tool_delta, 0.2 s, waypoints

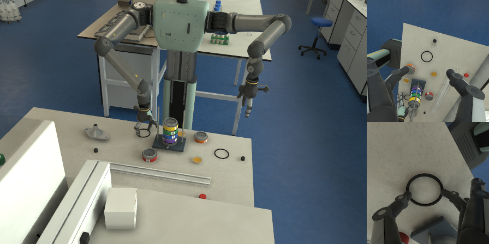R -155 1142 1499, 0 100 1, 68 -1 73, 61, tips 0 -44 145, 23 91 139, 0 35 146, -23 84 142. L 375 849 1342, -1 100 1, 2 1 -100, 79, tips 0 49 145, 23 -102 129, 0 -48 147, -23 -100 131. Base. Camera 1162, 4 58 81, 100 -7 0

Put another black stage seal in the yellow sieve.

R500499499500500500485t500509499i500497502m500484496r500495503 L500500500500500500501t500500500i500500500m500499500r500497497 B500500500
